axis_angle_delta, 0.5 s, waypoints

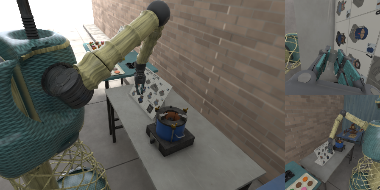R 695 -4 158, 1 0 -100, 82 -57 0, 22. Base. Camera -189 -813 892, 63 56 -54, 68 -74 3

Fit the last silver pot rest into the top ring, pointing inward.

position: -3.1 -17.8 7.0; rotation: -0.04 0.07 -1.00 7.9; gripper: 1.0
base: 0.0 0.0 0.0
